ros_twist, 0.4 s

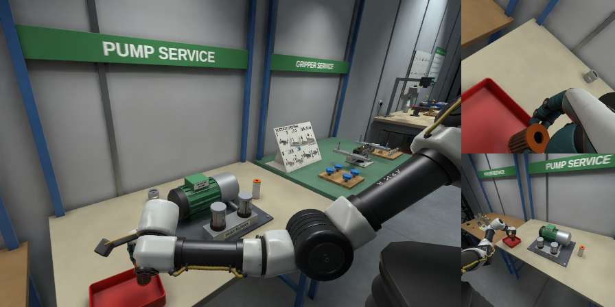R 648 -181 105, 0 0 -100, 77 -64 0, 29, tips 16 23 124, 24 67 126, 6 68 125, -10 43 56, -22 42 51. Base. Camera 368 229 593, 13 -93 -35, -99 -15 4

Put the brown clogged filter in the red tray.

twist: {linear: {x: 0.000, y: -0.001, z: -0.092}, angular: {x: 0.00, y: 0.00, z: 0.00}}
gripper: {position: 0.015}
thumb: {thumb_x: 0.000, thumb_y: 0.000, thumb_z: 0.000}
index: {index_x: 0.000, index_y: 0.000, index_z: 0.000}
middle: {middle_x: 0.000, middle_y: 0.000, middle_z: 0.000}
ring: {ring_x: 0.000, ring_y: 0.000, ring_z: 0.000}
little: {little_x: 0.000, little_y: 0.000, little_z: 0.000}
cmd_vel: {linear: {x: 0.000, y: 0.000}, angular: {z: 0.000}}
